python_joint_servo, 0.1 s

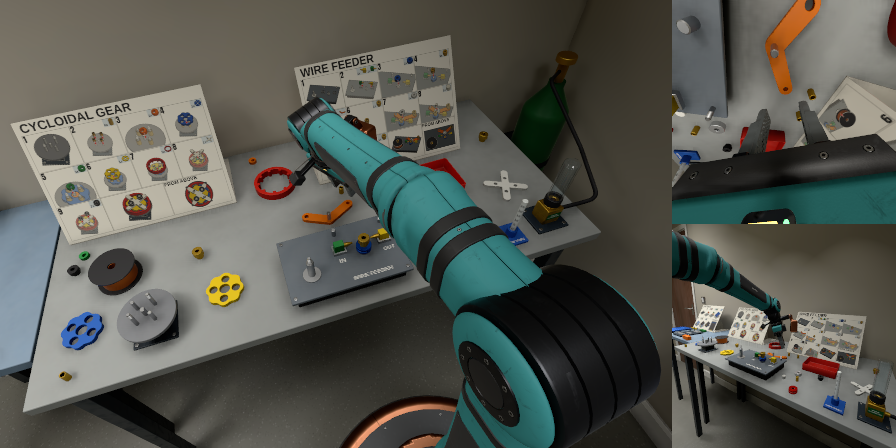R joints -12 -1 107 -18 67 74, 668 60 84, 17 -26 -95, 83 56 0, 40. Camera 16 186 734, 64 -10 -76, -22 -97 -6
arm.servo_j([-0.203, -0.011, 1.875, -0.317, 1.169, 1.286])
arm.gripper.move(0.040)

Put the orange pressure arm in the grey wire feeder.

arm.servo_j([-0.207, 0.002, 1.892, -0.340, 1.137, 1.300])
